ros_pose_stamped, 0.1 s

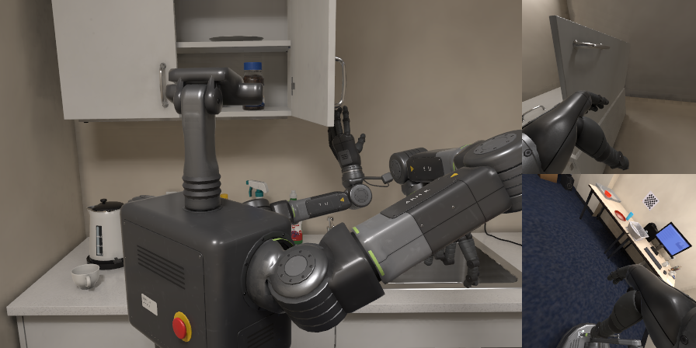R 399 -264 1190, 0 0 -100, -34 -94 0, 91, tips 15 -6 124, 24 100 126, 6 100 126, -10 40 66, -21 39 59. L 669 154 1439, 71 33 62, 69 -14 -71, 96, tips 15 12 123, 22 -106 124, 4 -107 126, -12 -107 122, -28 -103 103. Camera -441 -596 1560, 68 70 -20, 72 -70 -2
right_pose: {position: {x: 0.3993, y: -0.2639, z: 1.1901}, orientation: {x: -0.985, y: 0.172, z: 0.000, w: 0.002}}
right_gripper: {position: 0.0914}
right_thumb: {thumb_x: 0.0151, thumb_y: -0.0065, thumb_z: 0.1243}
right_index: {index_x: 0.0236, index_y: 0.0998, index_z: 0.1255}
right_middle: {middle_x: 0.0065, middle_y: 0.1001, middle_z: 0.1256}
right_ring: {ring_x: -0.0103, ring_y: 0.0404, ring_z: 0.0657}
right_little: {little_x: -0.0210, little_y: 0.0394, little_z: 0.0594}
left_pose: {position: {x: 0.6687, y: 0.1539, z: 1.4389}, orientation: {x: -0.411, y: 0.150, z: -0.634, w: 0.637}}
left_gripper: {position: 0.0960}
left_thumb: {thumb_x: 0.0153, thumb_y: 0.0123, thumb_z: 0.1226}
left_index: {index_x: 0.0215, index_y: -0.1062, index_z: 0.1240}
left_middle: {middle_x: 0.0039, middle_y: -0.1065, middle_z: 0.1256}
left_ring: {ring_x: -0.0121, ring_y: -0.1068, ring_z: 0.1216}
left_little: {little_x: -0.0279, little_y: -0.1033, little_z: 0.1028}

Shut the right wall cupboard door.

right_pose: {position: {x: 0.3996, y: -0.2640, z: 1.1901}, orientation: {x: -0.985, y: 0.172, z: 0.000, w: 0.002}}
right_gripper: {position: 0.0916}
right_thumb: {thumb_x: 0.0154, thumb_y: -0.0060, thumb_z: 0.1240}
right_index: {index_x: 0.0235, index_y: 0.0998, index_z: 0.1256}
right_middle: {middle_x: 0.0060, middle_y: 0.0998, middle_z: 0.1259}
right_little: {little_x: -0.0207, little_y: 0.0393, little_z: 0.0594}
left_pose: {position: {x: 0.6683, y: 0.1565, z: 1.4378}, orientation: {x: -0.411, y: 0.150, z: -0.634, w: 0.638}}
left_thumb: {thumb_x: 0.0152, thumb_y: 0.0126, thumb_z: 0.1228}
left_index: {index_x: 0.0215, index_y: -0.1064, index_z: 0.1241}
left_middle: {middle_x: 0.0040, middle_y: -0.1059, middle_z: 0.1256}
left_ring: {ring_x: -0.0120, ring_y: -0.1064, ring_z: 0.1216}
left_little: {little_x: -0.0280, little_y: -0.1038, little_z: 0.1026}
